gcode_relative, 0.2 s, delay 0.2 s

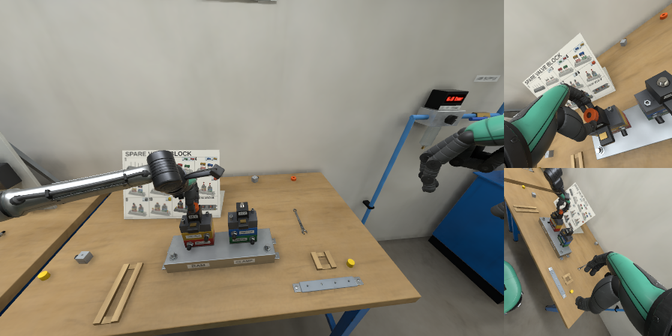R 270 -328 445, -1 -1 -100, 86 50 -1, 54, tips 15 13 124, 24 81 125, 6 81 125, -10 40 66, -21 39 60. L 533 120 222, 1 0 -100, -100 -9 -1, 22, tips 15 -29 123, 24 -66 125, 5 -66 125, -10 -42 56, -22 -42 51. Base. Camera 114 -10 602, 85 -10 -52, -11 -99 1

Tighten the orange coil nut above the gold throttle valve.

T1 G91 G1 X0.0 Y0.0 Z0.0 A0.0 B0.0 C0.0 S54.1
T2 G91 G1 X0.1 Y0.6 Z0.0 A-0.2 B0.0 C-9.5 S7.0
